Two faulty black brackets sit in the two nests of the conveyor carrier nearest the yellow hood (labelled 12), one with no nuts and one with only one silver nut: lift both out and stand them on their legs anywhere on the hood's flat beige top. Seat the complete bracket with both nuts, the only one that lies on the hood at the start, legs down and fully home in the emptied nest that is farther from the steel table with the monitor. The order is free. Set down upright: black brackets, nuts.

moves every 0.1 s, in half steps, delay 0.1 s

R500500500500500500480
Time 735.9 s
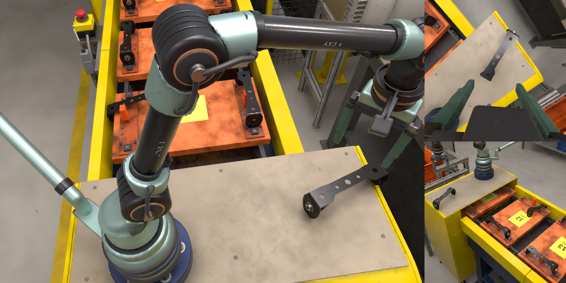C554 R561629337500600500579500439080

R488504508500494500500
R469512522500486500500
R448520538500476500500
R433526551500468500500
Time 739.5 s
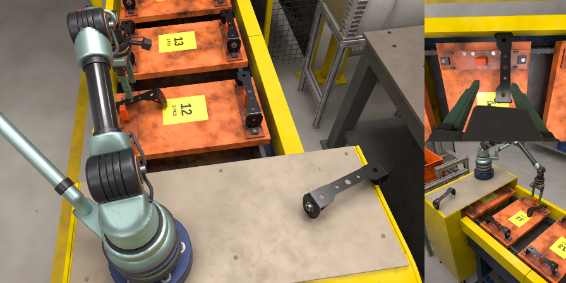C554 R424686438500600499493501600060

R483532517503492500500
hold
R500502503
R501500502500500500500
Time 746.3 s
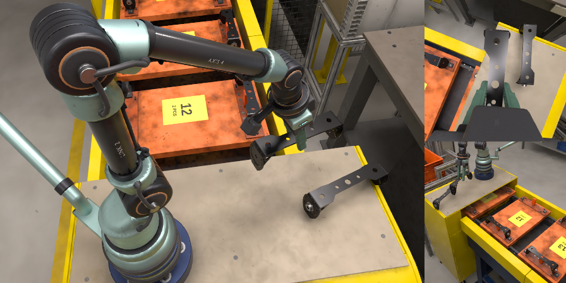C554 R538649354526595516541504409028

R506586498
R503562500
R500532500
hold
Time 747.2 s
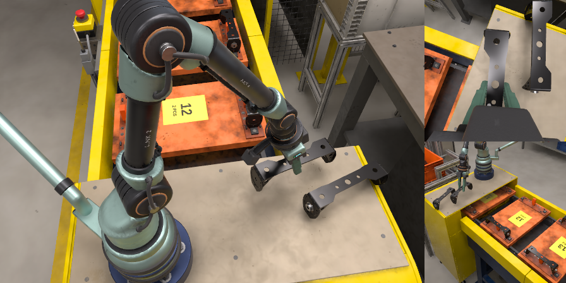C554 R539667354527595516542503409028

R502514499498486494500
R499518498499490496500
R499520498
R499512498500498500500
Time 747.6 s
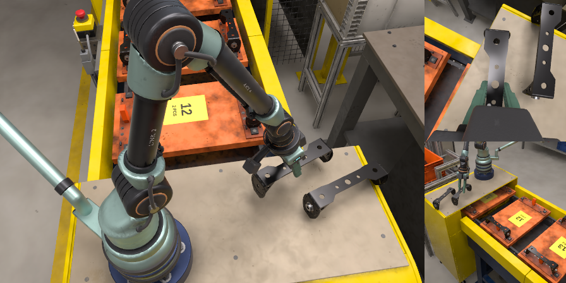C554 R539671354529594517550501413028

hold
hold
R500498500500500500500
R500500500500500500532
hold
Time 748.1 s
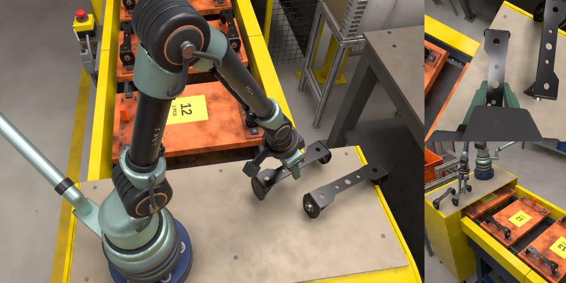C554 R539672353528594517550500413028

hold
hold
hold
hold
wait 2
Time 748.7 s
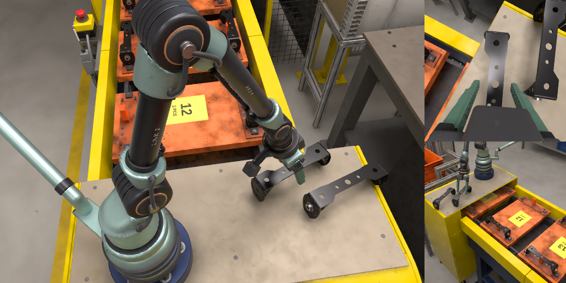C554 R539672353529594517550500413060

R510478496497500503500
R525458489494502508500
R554456474488504516500
R579468460483506526500
R589482453482508531500
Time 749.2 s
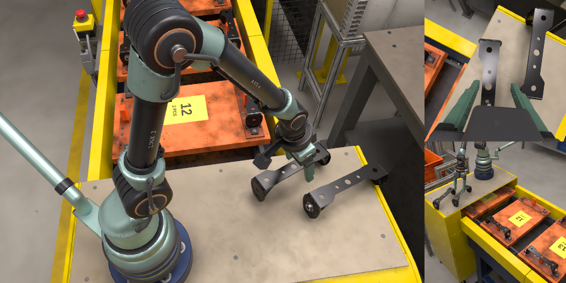C554 R546665350521597510549499413060

R584494456485506532500
R559514467491504524500
R535528482495502512500
R516524494498502504500
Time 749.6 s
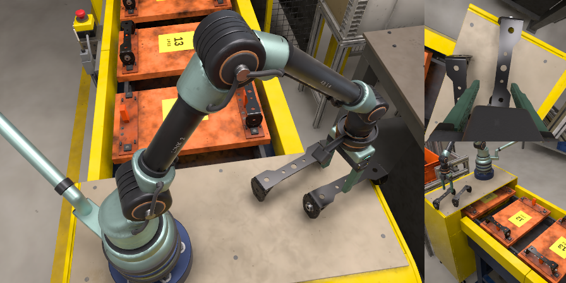C554 R561665342501600501545500411060

hold
hold
hold
R499520496
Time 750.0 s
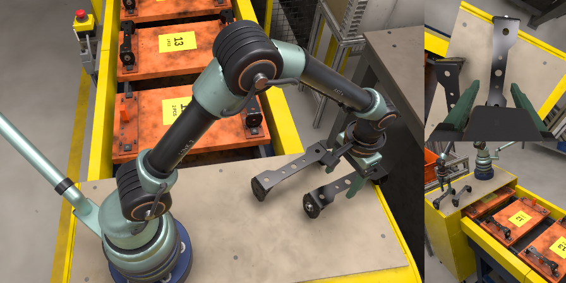C554 R563667342500600500545500410060

R496542493500502500500
R498548494
R500540497
R502524499
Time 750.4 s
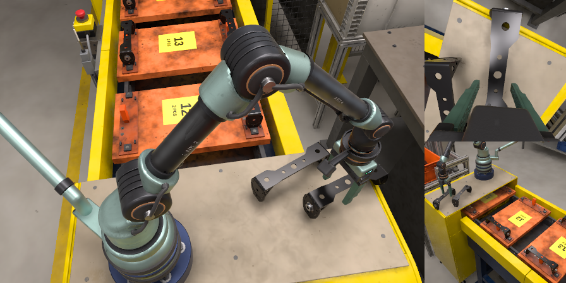C554 R562675341500600500544500410060

R500508500
hold
hold
R500500500500500500460
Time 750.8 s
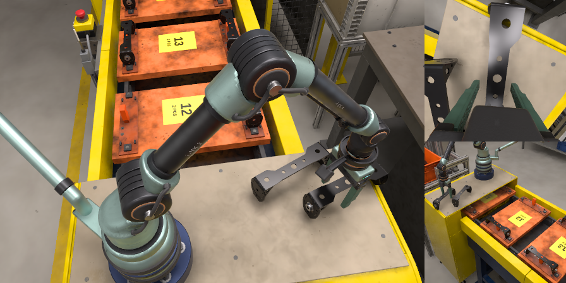C554 R562677340500600500544500410060

R500500500500500500460
R500500500500500500460
R500500500500500500473
hold
hold
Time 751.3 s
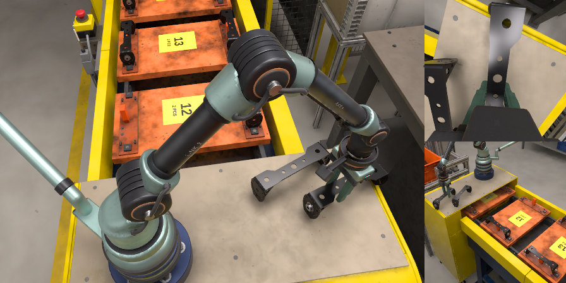C554 R562677340500600500544500410028

R501474502
R498444504
R490414506500496500500
R475400511500494500500
R457404524500488500500
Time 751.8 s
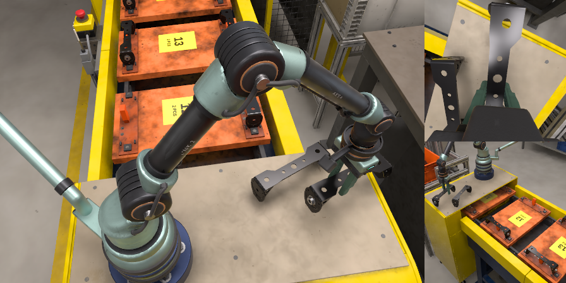C554 R561664341500600500545500411028

R440420534500484500500
R421446546500480500500
R407472552500476500500
R402496555498474501500
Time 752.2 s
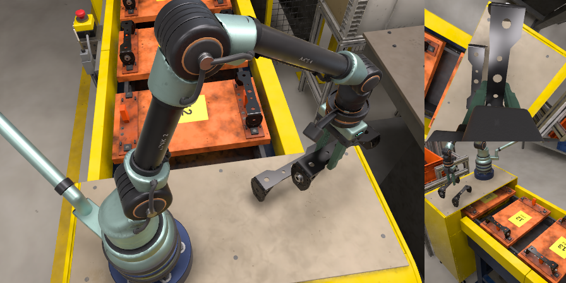C554 R547649349500600501556500417028

R402512555498476501500
R403526553500476500500
R403532553500476500500
R403534553500476500500
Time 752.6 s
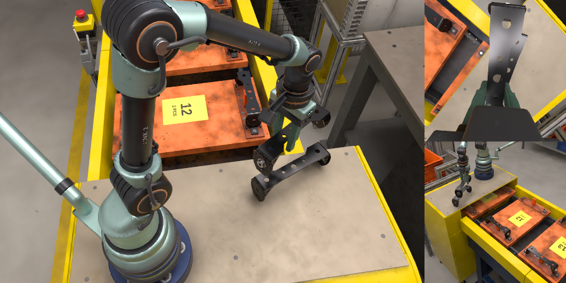C554 R526653361500600500570500429028

R405534552500476500500
R406534554500476500500
R404534555500476500500
R404534558500476500500
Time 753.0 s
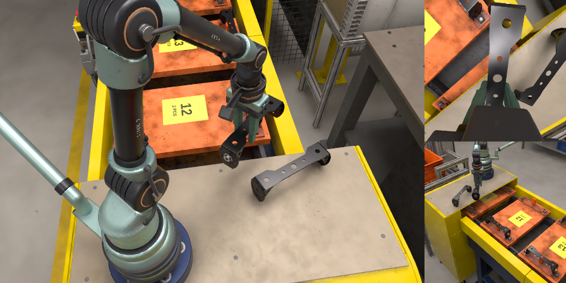C554 R506660372500600500581500442028

R404534558500476500500
R404534558500476500500
R404532555502476499500
R405532552502476499500
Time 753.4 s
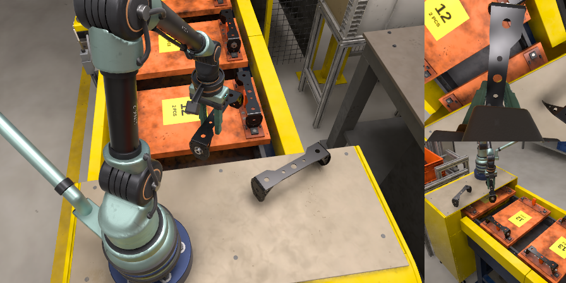C554 R486667383499600499590500457028

R402532552502476499500
R402534555500476500500
R403536556500476500500
R404538555503476500500
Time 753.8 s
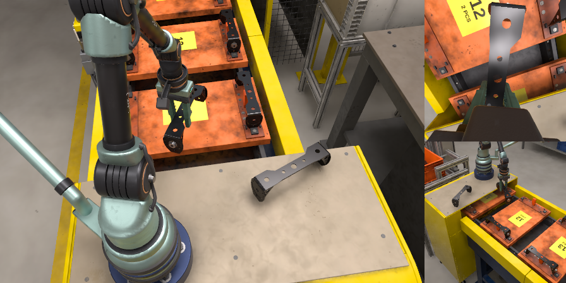C554 R465674394500600499596500474028

R406536554503476500500
R406534554503476500500
R406534554501476502500
R406536554501476502500
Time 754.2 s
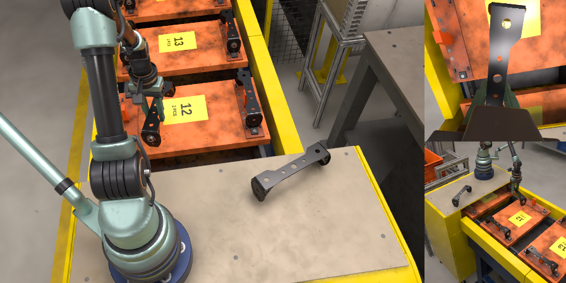C554 R445681405500600500600500491028

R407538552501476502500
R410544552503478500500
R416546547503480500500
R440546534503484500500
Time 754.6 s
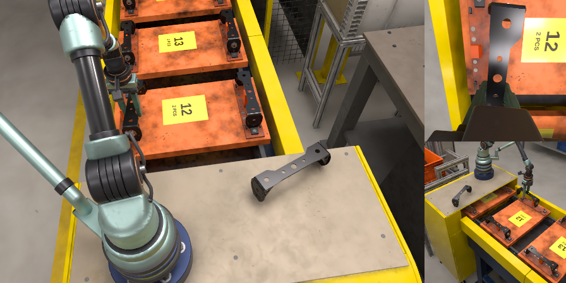C554 R429689414500600499600500506028

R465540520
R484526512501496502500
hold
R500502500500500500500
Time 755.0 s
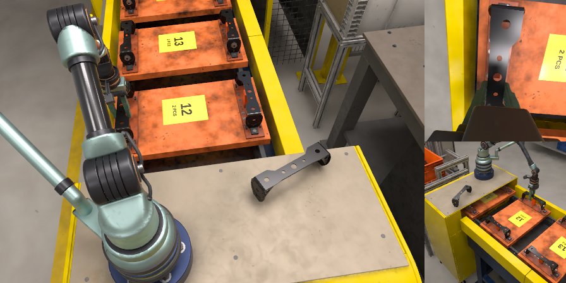C554 R420697419500600500599500514028

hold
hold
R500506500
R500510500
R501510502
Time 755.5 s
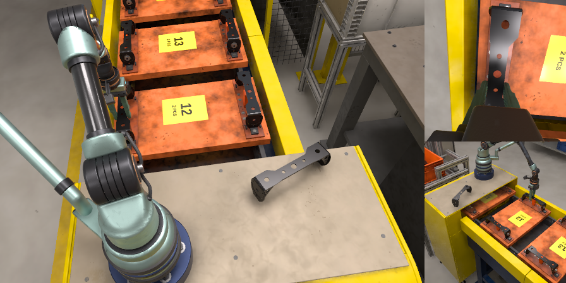C554 R420698419500600500599500514028

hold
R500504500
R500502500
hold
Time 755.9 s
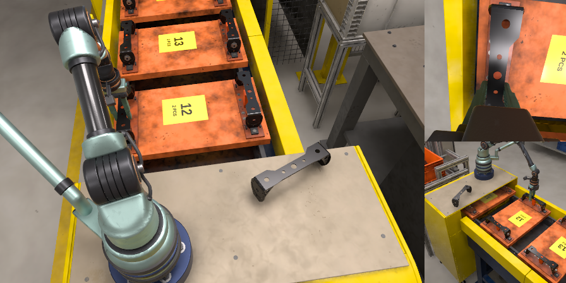C554 R420699419500600500599500513028

R500500500500500500532
hold
hold
hold
hold
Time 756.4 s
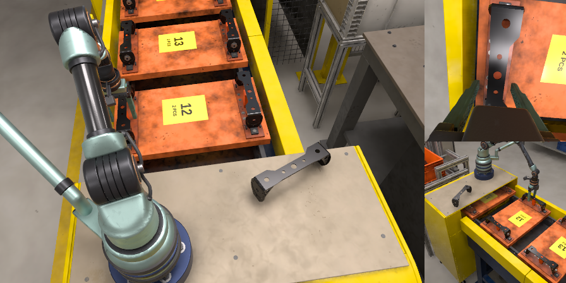C554 R420699419500600500599500513060

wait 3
R507474496500502500500
R519450488500506500500
R546442473500514500500
R568448456500520500500
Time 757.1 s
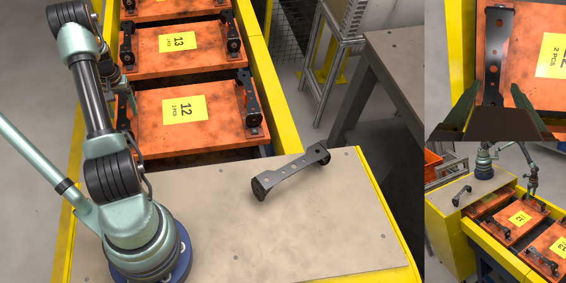C554 R424690417500600500600500509060

R583456446500524500500
R590466442499528498500
R596474439497528500500
R597476438497528500500
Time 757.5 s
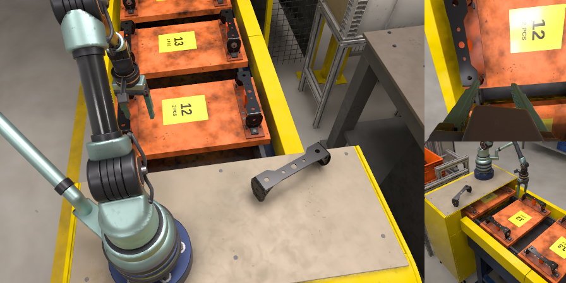C554 R443683405500600501599500490060

R597478438500528500500
R597478441500530500500
R596478442497528500500
R597480444497528500500
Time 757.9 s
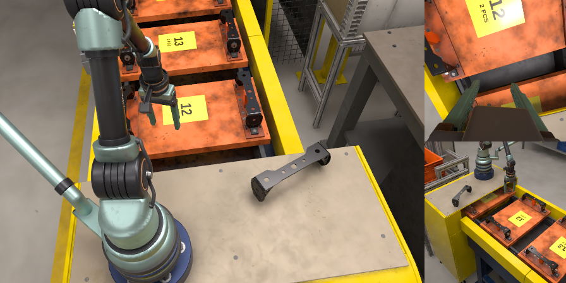C554 R463678393500600501595500470060

R597480444500528500500
R597480444500530500500
R596480442498530501500
R597480441498528501500
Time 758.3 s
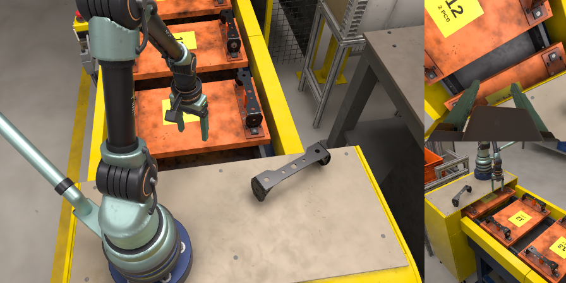C554 R483673381500600500587500450060

R596478439500528500500
R597478441500528500500
R599480442500528500500
R600480444500528500500
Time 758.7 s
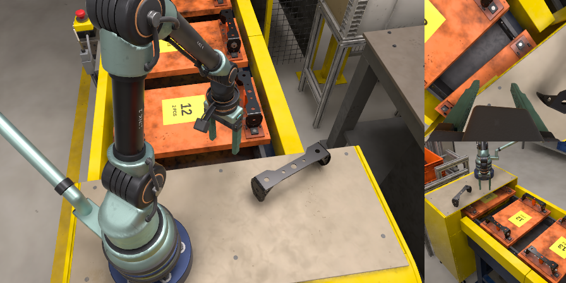C554 R504669369500600500575500434060

R601482443500530500500
R603486444500530500500
R599492442500528500500
R591498446500526500500
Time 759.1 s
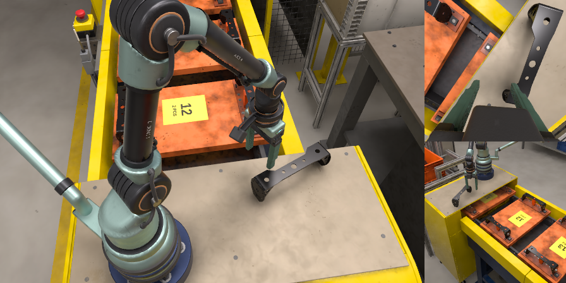C554 R524666357500600500559500420060

R568508459500520500500
R543518476500512500500
R520516490
hold
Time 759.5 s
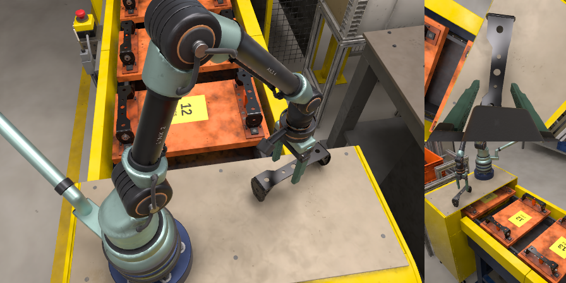C554 R534668351499600500551500414060

hold
hold
R497518497
R496534495
R496538498
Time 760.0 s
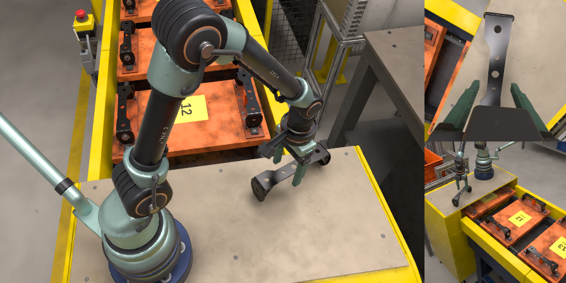C554 R534672350500600500551500414060

R497532500
R499520498
hold
hold
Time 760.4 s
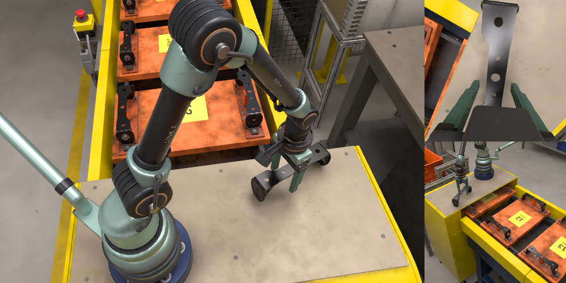C554 R534676350500600500551500414060

hold
R501500502500500500460
R501500502500500500460
R500500500500500500460
R500500500500500500460
R500500500500500500490
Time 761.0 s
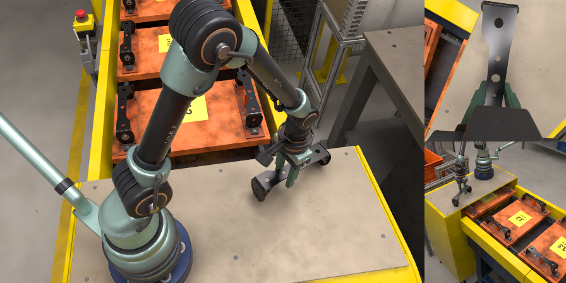C554 R534676350500600500551500414028

R500500500500500500490
R500500500500500500490
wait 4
R513478497500492500500
R530460495500478500500
R559458491502458499500
R582470487502440499500
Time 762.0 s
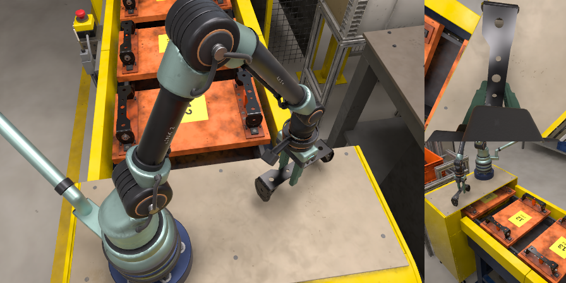C554 R538671349499600500560500420028

R593480482500432500500
R595486480500430500500
R595488480502430499500
R593488479502430499500
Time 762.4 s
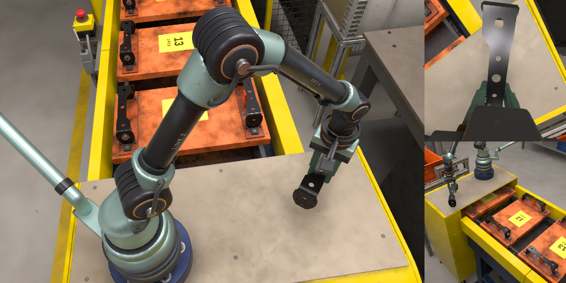C554 R557667345498600500591501459028

R592494480502432499500
R585502484502436496500
R563518490502452496500
R537528494502472499500
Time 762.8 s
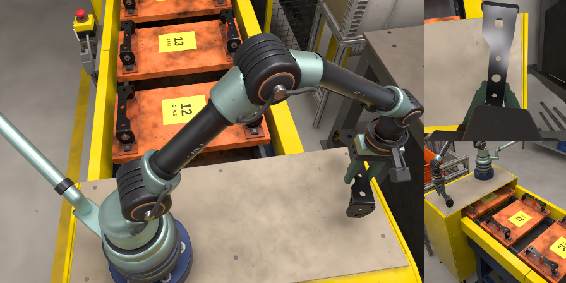C554 R576667341499600500600501505028

R514522498500488500500
hold
hold
hold
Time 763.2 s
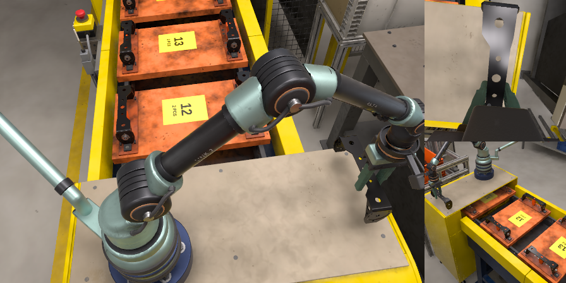C554 R579671341499600500599501514028

R500514500
R499528498
R499532498
R498526501
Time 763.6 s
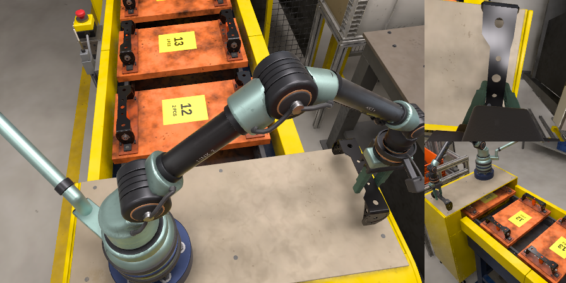C554 R578676341499600500599501513028

hold
R498508501
hold
hold
R500498500
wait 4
R500500500500500500532
hold
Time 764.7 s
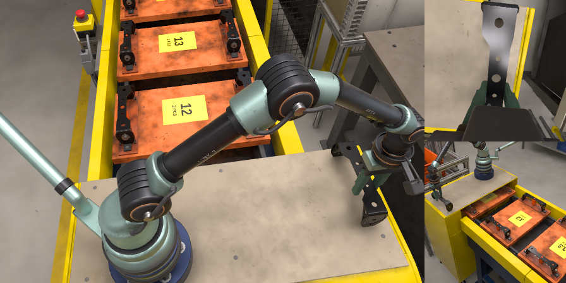C554 R579676341499600500599501513028

hold
hold
hold
hold
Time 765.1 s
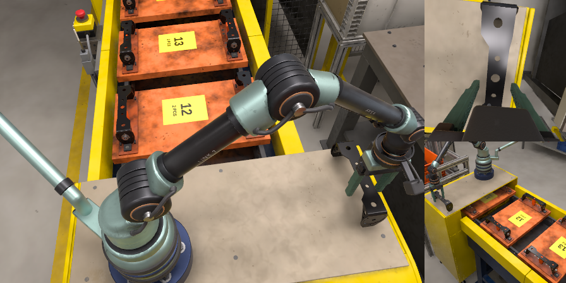C554 R579676341499600500599501513060

hold
R495478504
R489456512
R473446542
R454454575
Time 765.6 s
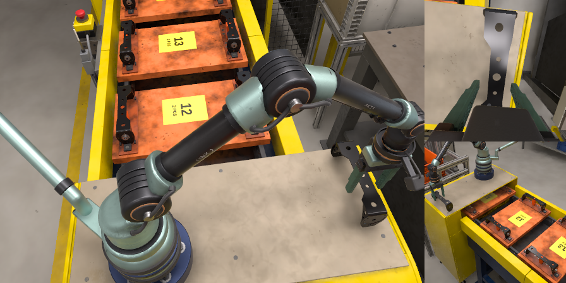C554 R577670343500600500599500513060

R442474594
R436492597
R437504595
R439512597
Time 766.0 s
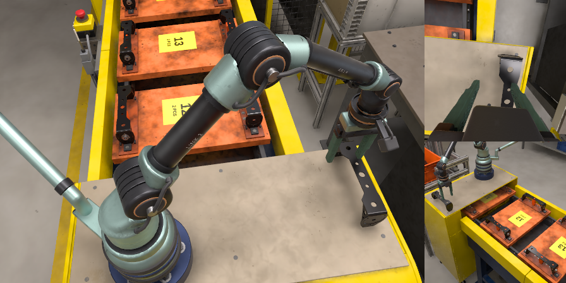C554 R565666362499600500599501513060

R439518597
R439522597
R440522595
R440522595
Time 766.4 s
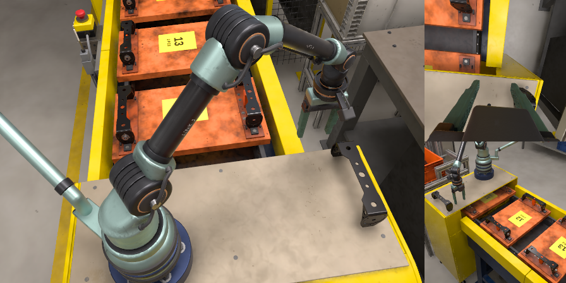C554 R552670382499600500599501513060

R440520595
R440520595
R440522598
R438526600
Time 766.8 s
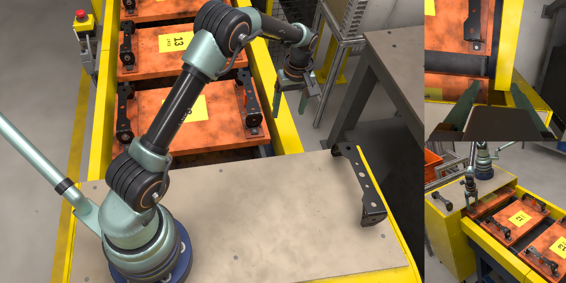C554 R539674403499600500599501513060

R440532598
R442538594
R446548587
R453558576
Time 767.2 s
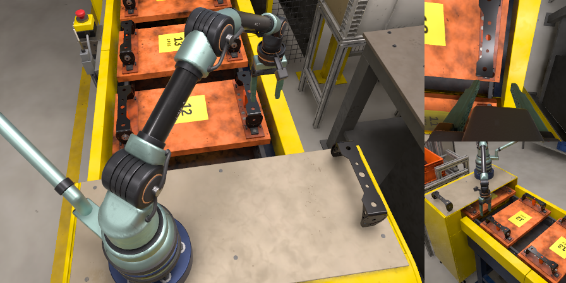C554 R526681423499600499599501513060

R467558550
R484550525
R497528508
R501510502
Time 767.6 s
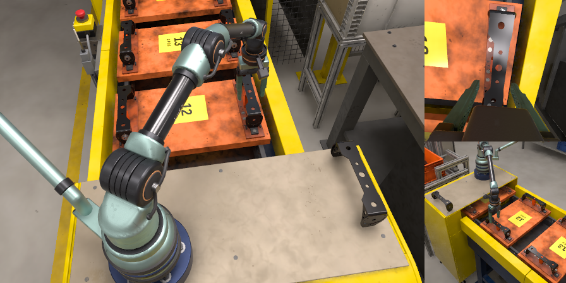C554 R520692432499600499599501513060

hold
hold
hold
R505518503500498500500
R510538505
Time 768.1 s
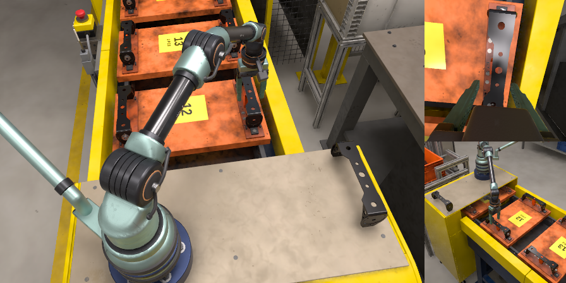C554 R520694433500600500599500514060

R507544502
R501536502
R501520502
hold
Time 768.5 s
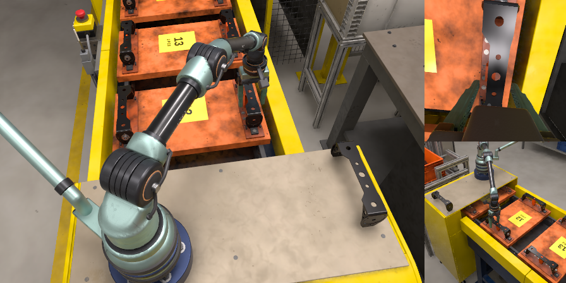C554 R521701433499600499599501514060

R501500502
hold
R500500500500500500460
R500500500500500500460
R500500500500500500460
R500500500500500500460
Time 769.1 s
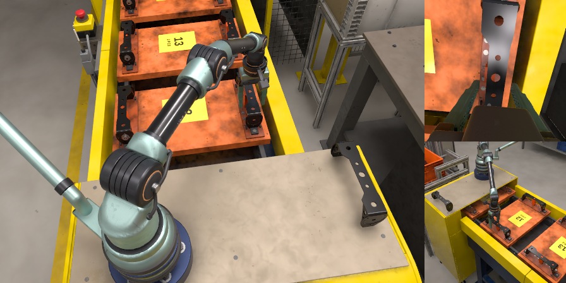C554 R521701433499600500599501514042

R500500500500500500473
hold
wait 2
R499474498
R500448494
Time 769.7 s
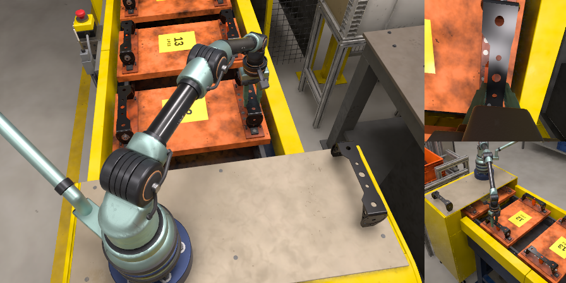C554 R521700433499600499599501514028

R507422478
R513414451
R519420430
R524434415
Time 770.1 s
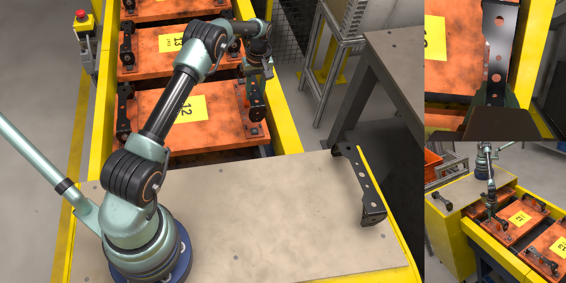C554 R524683424500600500599500514028

R526450405
R527460401
R529470397
R532476394
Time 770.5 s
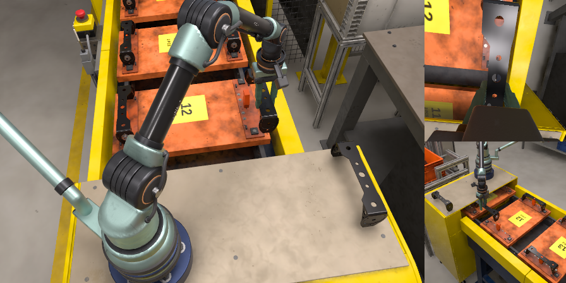C554 R529675404500600500599500514028

R532480392
R532482392
R531482393
R526482394
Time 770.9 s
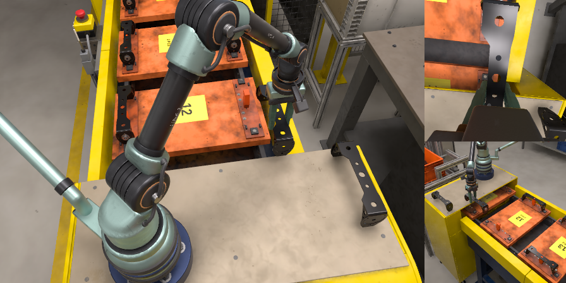C554 R536671381500600500599500514028

R528484393
R529488391
R531490390
R529494391
